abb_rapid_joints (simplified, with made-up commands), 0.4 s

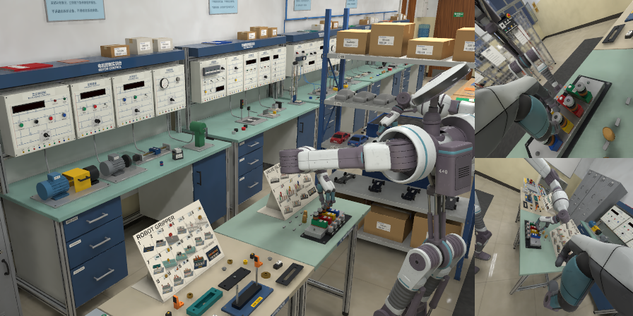R joints 108 74 -97 97 125 -72 -62, 598 -401 383, 0 0 -100, 17 99 0, 22, tips 24 29 133, 25 88 135, 9 54 92. L joints 85 33 -98 92 109 -94 -123, 533 110 114, 0 0 -100, 100 -2 0, 11, tips 19 -41 152, 34 -77 155, 9 -68 153. Torso joints 559. Base. Camera -1104 1653 1169, 81 -49 -34, -52 -86 0
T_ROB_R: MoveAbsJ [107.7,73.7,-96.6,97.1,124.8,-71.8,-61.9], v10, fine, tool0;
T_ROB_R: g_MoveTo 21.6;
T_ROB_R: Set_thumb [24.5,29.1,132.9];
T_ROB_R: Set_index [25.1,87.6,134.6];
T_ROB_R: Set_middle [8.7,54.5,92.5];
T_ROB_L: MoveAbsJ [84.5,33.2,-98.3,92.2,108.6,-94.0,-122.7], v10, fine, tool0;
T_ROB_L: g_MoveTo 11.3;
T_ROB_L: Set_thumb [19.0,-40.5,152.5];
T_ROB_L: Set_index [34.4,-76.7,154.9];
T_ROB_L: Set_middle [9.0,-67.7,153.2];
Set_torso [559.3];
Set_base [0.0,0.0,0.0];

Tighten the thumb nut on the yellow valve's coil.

T_ROB_R: g_MoveTo 21.9;
T_ROB_R: Set_thumb [24.5,29.0,132.8];
T_ROB_R: Set_index [25.0,87.6,134.5];
T_ROB_R: Set_middle [8.7,53.8,92.2];
T_ROB_L: MoveAbsJ [84.5,33.2,-98.3,92.2,108.5,-93.9,-122.6], v10, fine, tool0;
T_ROB_L: g_MoveTo 12.3;
T_ROB_L: Set_thumb [19.4,-40.0,152.0];
T_ROB_L: Set_index [34.6,-78.0,155.2];
T_ROB_L: Set_middle [9.1,-68.9,153.5];
Set_base [0.1,-0.1,0.0];
